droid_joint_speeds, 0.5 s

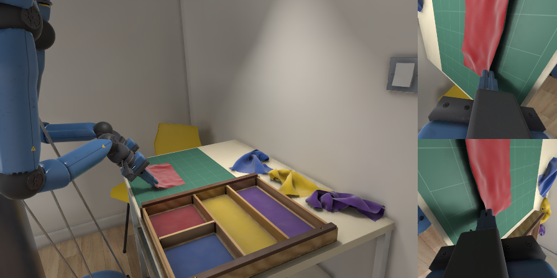R joints -48 -20 112 -29 -68 -36, 371 -43 821, 61 0 -79, 79 -1 61, 2. L joints -23 -30 119 -17 -55 -62, 371 150 822, 61 0 -79, -79 0 -61, 2. Torso joints 712. Base. Camera 195 -1021 1286, 37 88 -31, 91 -41 -7

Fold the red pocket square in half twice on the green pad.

[-0.10, -0.04, -0.05, -0.12, 0.06, 0.17, 0.97, -0.06, -0.06, -0.04, -0.10, 0.15, 0.12, 0.97, 0.000, 0.000, 0.000, 0.000]
